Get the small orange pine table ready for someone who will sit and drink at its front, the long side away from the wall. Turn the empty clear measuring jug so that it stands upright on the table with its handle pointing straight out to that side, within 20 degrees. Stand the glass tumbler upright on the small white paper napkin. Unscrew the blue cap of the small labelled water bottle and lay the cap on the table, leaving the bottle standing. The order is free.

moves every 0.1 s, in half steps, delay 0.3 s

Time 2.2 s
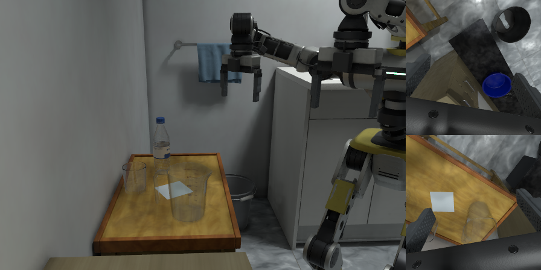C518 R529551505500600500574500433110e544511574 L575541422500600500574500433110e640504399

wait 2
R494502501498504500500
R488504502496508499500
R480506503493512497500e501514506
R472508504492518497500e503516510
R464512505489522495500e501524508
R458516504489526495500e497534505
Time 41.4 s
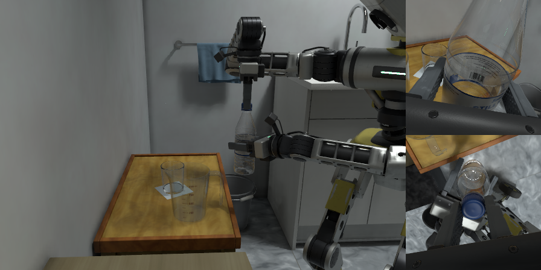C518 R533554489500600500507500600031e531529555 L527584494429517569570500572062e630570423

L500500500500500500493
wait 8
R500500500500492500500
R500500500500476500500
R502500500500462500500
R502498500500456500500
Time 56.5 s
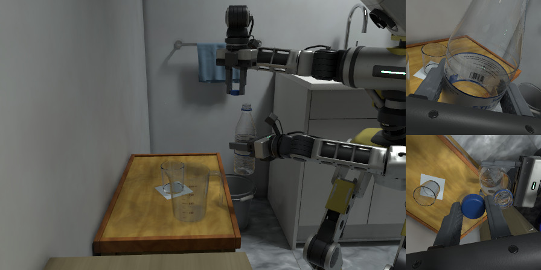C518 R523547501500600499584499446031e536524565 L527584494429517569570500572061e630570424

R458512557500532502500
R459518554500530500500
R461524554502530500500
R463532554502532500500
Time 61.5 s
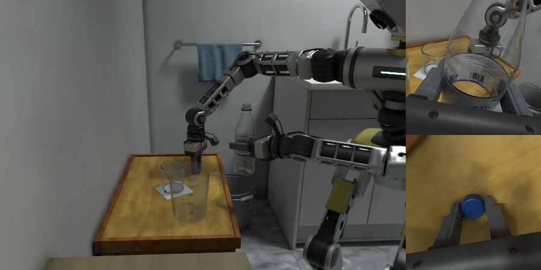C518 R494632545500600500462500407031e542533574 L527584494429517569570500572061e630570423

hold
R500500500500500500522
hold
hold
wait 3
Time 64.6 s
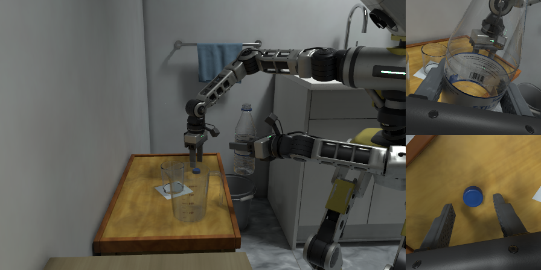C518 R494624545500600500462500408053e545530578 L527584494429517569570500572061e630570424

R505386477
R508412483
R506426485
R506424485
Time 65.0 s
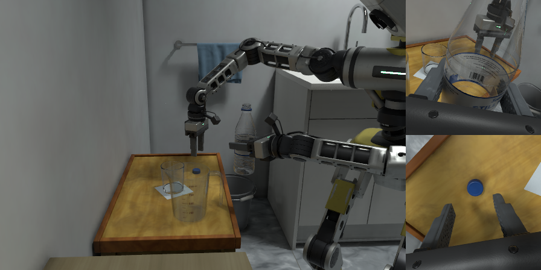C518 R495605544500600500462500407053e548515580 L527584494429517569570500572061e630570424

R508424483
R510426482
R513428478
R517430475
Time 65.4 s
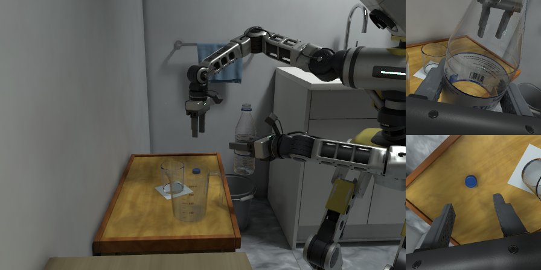C518 R496591541500600500462500407053e551509581 L527584494429517569570500572061e630570424

R518430473
R518432471
R520434467
R521434465
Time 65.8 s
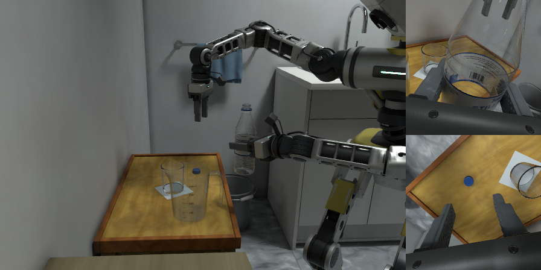C518 R499575537500600500462500407053e554505581 L527584494429517569570500572061e630570424

R525436460e498482488
R526442456
R529450451
R533456451
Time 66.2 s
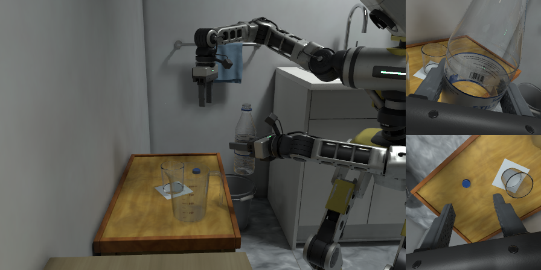C518 R503560530500600500462500407053e554502581 L527584494429517569570500572061e630570424

R541464446
R544474441
R546484439
R548490437
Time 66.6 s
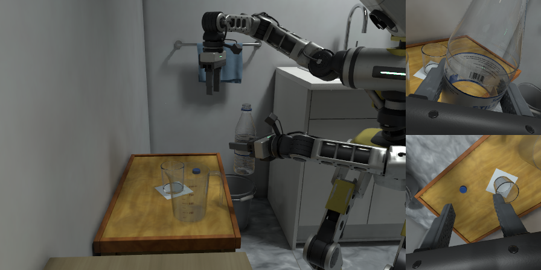C518 R511548518500600501462501407053e553496576 L527584494429517569570500572061e630570423

R546494437498500500500
R542498441
R537502450
R534506455
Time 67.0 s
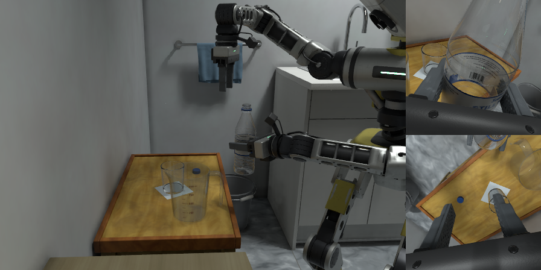C518 R520545507500600501462501407053e552491571 L527584494429517569570500572061e630570423

R531508461
R526508468
R519508477
R512508482
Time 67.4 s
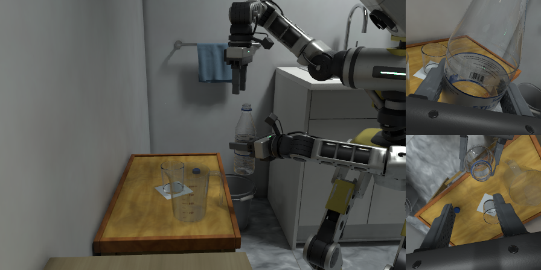C518 R528545496500600500462500407053e552485563 L527584494429517569570500572061e630570423

hold
R501502496
hold
hold
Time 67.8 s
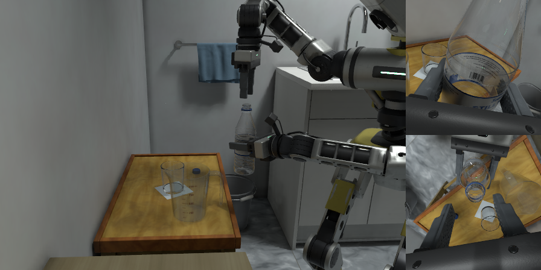C518 R533547490500600500462500407053e551482559 L527584494429517569570500572061e630570423

R500506500
R500512500500500500497
R500520500
R500524500500498500497
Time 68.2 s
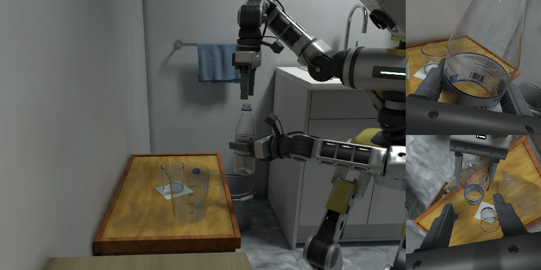C518 R533547489500600500462500407053e551482559 L527584494429517569570500572061e630570423

R500524500
R500522500500500500495
R500520500
R500518498
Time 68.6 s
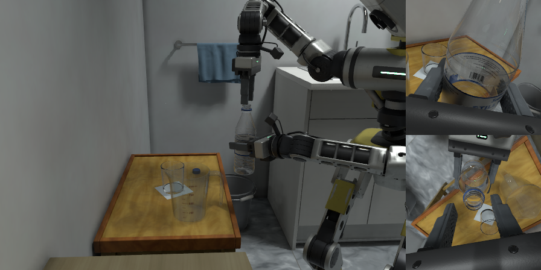C518 R533551489500600500463500407047e550483558 L527584494429517569570500572061e630570423

hold
hold
hold
R498500500500500500494
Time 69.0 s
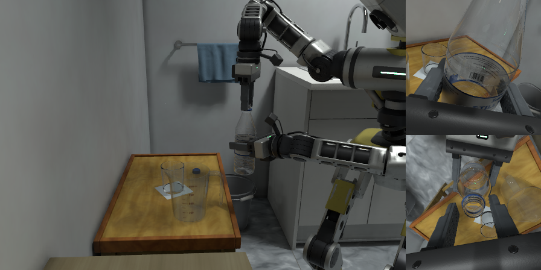C518 R533556489500600500463500407042e549484557 L527584494429517569570500572061e630570423

hold
R500500500500500500494
hold
R500500500500500500494
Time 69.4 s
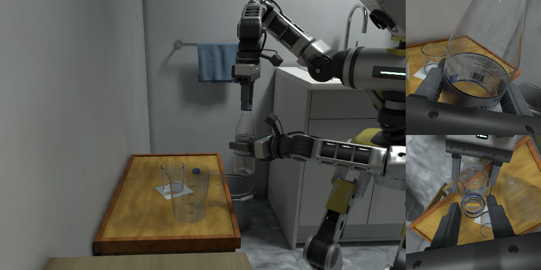C518 R532556489500600500463500407036e549484557 L527584494429517569570500572061e630570423

R500500500
R500500500500500500494
hold
hold
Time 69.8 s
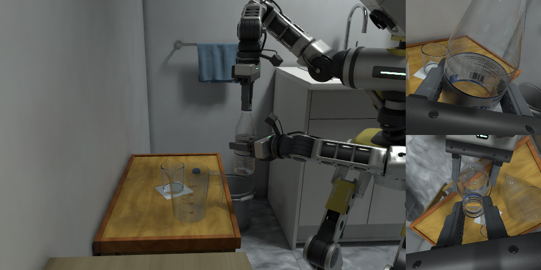C518 R533556489500600500463500407026e549484558 L527584494429517569570500572061e630570423

hold
L500500500500500500540
L500500500500500500540
L500500500500500500528
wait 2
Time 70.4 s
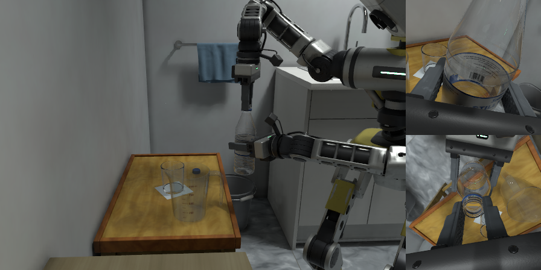C518 R533556489500600500463500407025e549484558 L527584494429517569570500572082e630570423

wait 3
R497500505 L503500495
R493500509 L507498493
R488498514 L510496488
R484498516 L512494486
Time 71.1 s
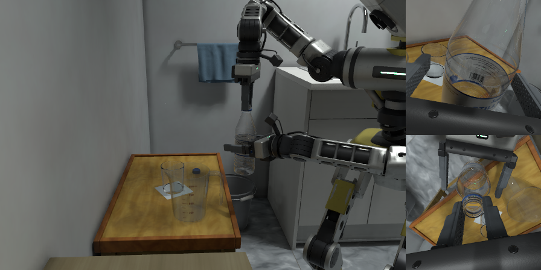C518 R533556489500600500463500407025e549484557 L527584494429517569570500572110e630570424

R480500519 L516492482
R477500521 L519490479
R473500526 L523492475
R470500531 L523492475
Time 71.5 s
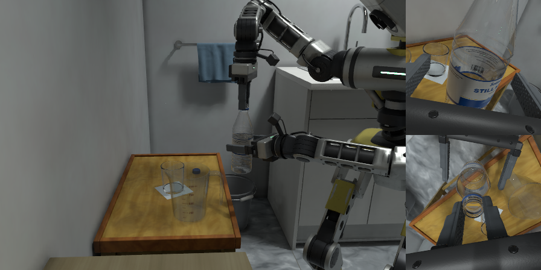C518 R530555492500600500463500407025e549486560 L529583492429517569570500572110e632570420

R468500533 L523490477
R465500535 L523490479
R463500538 L523492479
R461500540 L523492477
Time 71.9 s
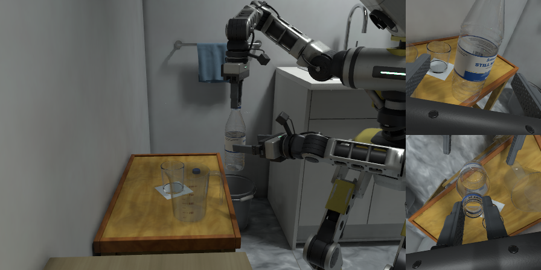C518 R525556497500600500463500407025e549490564 L534581487429517569570500572110e635568414

R463500540 L525490474
R463502540 L525490474
R461502540 L523490477
R459502540 L523490479
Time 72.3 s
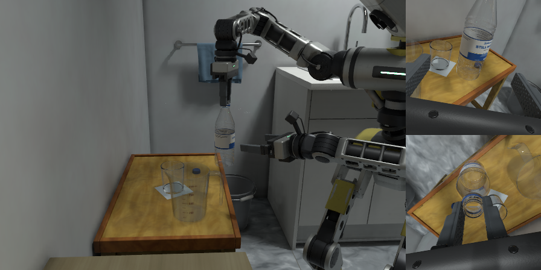C518 R516556506500600500463500407025e549496571 L540579481429517569570500572110e641566406

R461500538 L523490479
R463500538 L521490477
R463500538 L521490477
R463500540 L523492479
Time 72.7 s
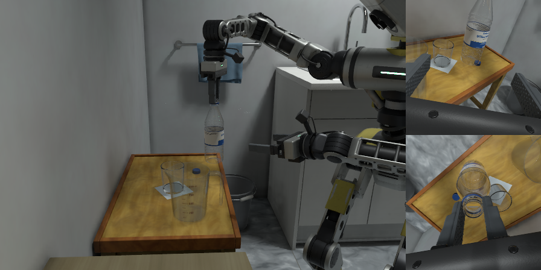C518 R507556515500600500463500407025e549500574 L545577476429517569570500572110e646564401

R463498540 L520492481
R463500540 L516492484
R461502540 L510494488
R459502540 L509496491
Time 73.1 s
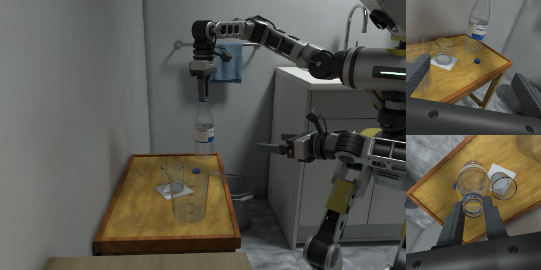C518 R500556522500600500463500407025e549502575 L549575472429517569570500572110e650564398

R459502538
R459504536
R458506534
R458508534
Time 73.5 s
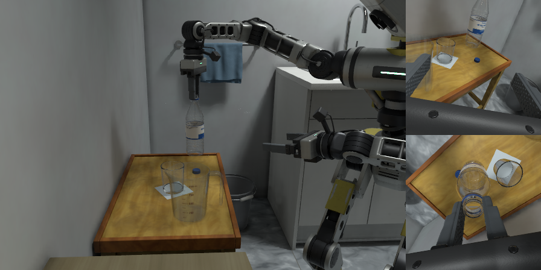C518 R492556531500600500463500407025e548504575 L552574469429517569570500572110e653563396

R460512532
R460516532
R458518528
R457518522
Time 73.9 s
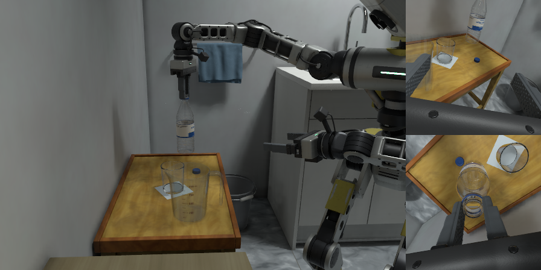C518 R482558539500600500463500407025e545506572 L552574469429517569570500572110e653563396

R456522518
R456528516
R460532514
R463536511
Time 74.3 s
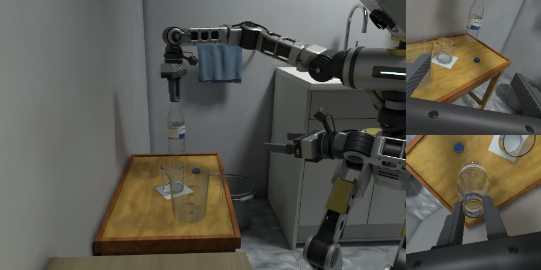C518 R474561544500600500463500407025e542506568 L552574469429517569570500572110e653563396

R469536508
R477538507
R485534506
R490530503
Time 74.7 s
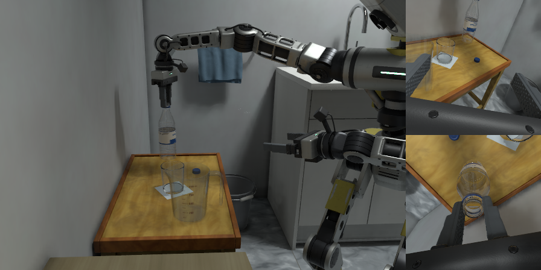C518 R465568547500600500463500407025e536508560 L552574469429517569570500572110e653563396

R492526503
R496524501
R498518500
R500512500
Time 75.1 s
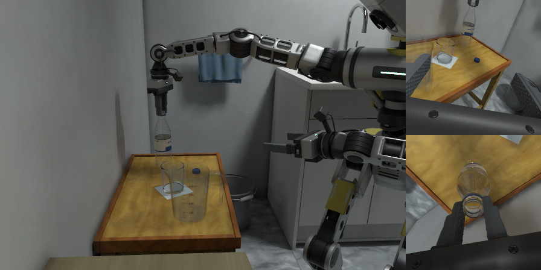C518 R462576549500600500463500407025e533512555 L552574469429517569570500572110e653563396

R500506500
hold
hold
hold
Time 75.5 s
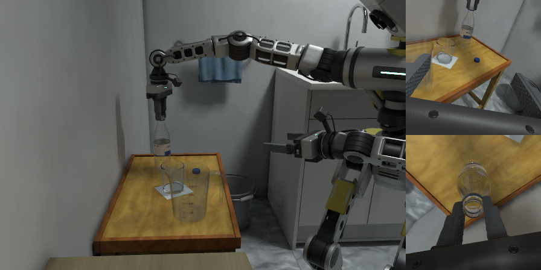C518 R461580549500600500463500407025e532514554 L552574469429517569570500572110e653563396

R500500500
R500502500
R498504500
R498504500
R500504500
R500504500
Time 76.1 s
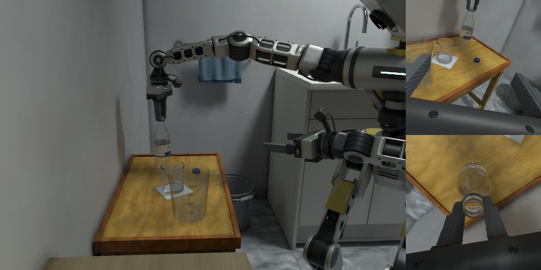C518 R461581549500600500463500407025e532515553 L552574469429517569570500572110e653563396

R500504500
R500504500
R500504500
R500504502
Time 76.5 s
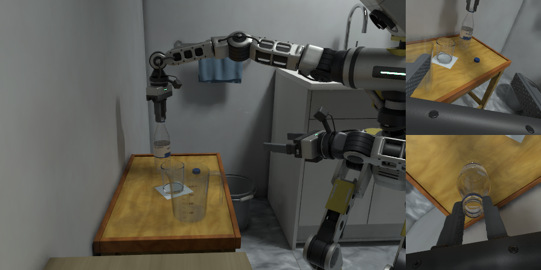C518 R461581549500600500463500407025e532515553 L552574469429517569570500572110e653563396

R500504500
hold
R500506500
R500500500
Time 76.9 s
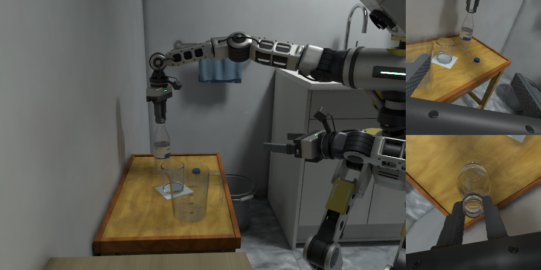C518 R461582549500600500463500407025e532515553 L552574469429517569570500572110e653563396

hold
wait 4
R500500500500500500515
R500500500500500500511
hold
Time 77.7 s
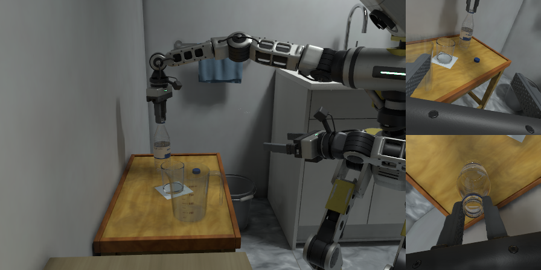C518 R461582549500600500463500407025e532515553 L552574469429517569570500572110e653563396

hold
R500500500500500500530
hold
hold
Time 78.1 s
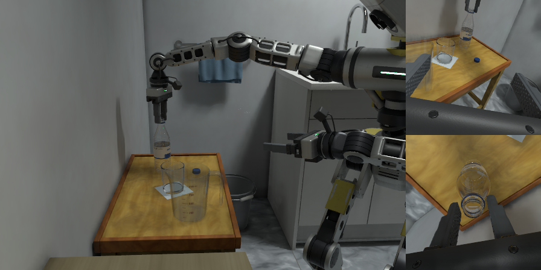C518 R461582549500600500463500407036e532515553 L552574469429517569570500572110e653563396

hold
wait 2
R500492500500500500511
R500482500500500500520
R500470500
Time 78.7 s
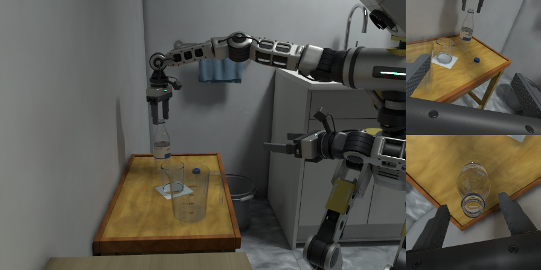C518 R461582549500600500463500407066e532515553 L552574469429517569570500572110e653563396

R500460500500500500508
R500450500
R502446500500500500509
R517450493
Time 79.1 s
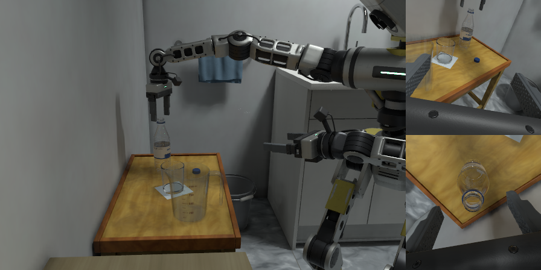C518 R461578549500600500463500407094e532514554 L552574469429517569570500572110e653563396

R533458487500500500507
R544470484
R550478481
R554484480
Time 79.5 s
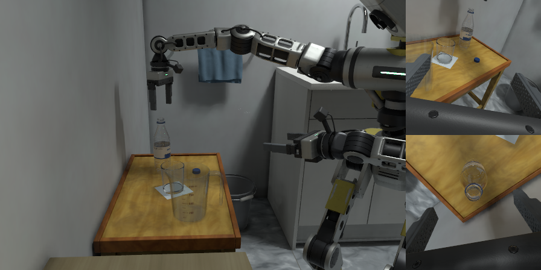C518 R464566548499600500463500407110e536507558 L552574469430517569570500572110e653563396

R556484482
R556486482
R556488482
R554490482
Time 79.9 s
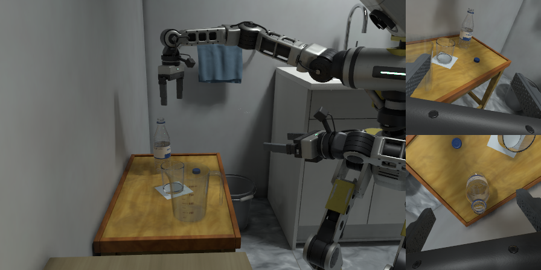C518 R475562544499600500463500407110e543507570 L552574469430517569570500572110e653563396

R552490484
R546488485
R540488486
R533492487
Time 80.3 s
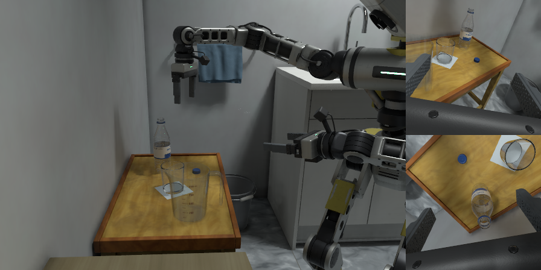C518 R487560540499600500463500407110e549507577 L552574469430517569570500572110e653563396

R523496491
R512498496
R504500497
hold
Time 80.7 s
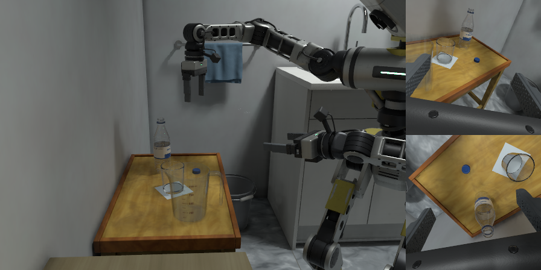C518 R494558538499600500463500407110e552504579 L552574469429517569570500572110e653563396

hold
hold
hold
hold
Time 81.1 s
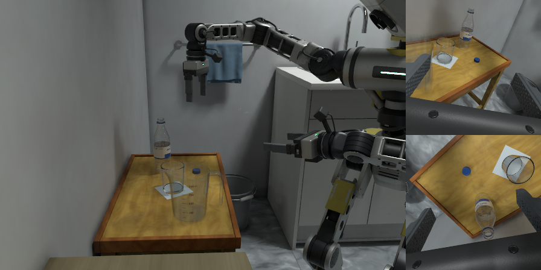C518 R495558537500600500463500407110e553503580 L552574469429517569570500572110e653563396

hold
hold
hold
hold
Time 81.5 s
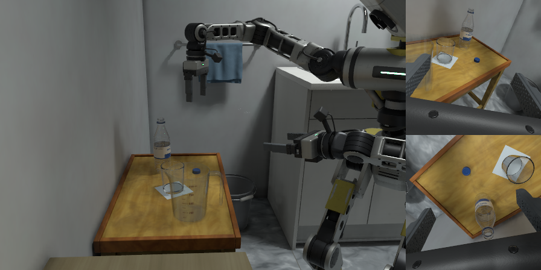C518 R495558537500600500463500407110e553503580 L552574469429517569570500572110e653563396

done
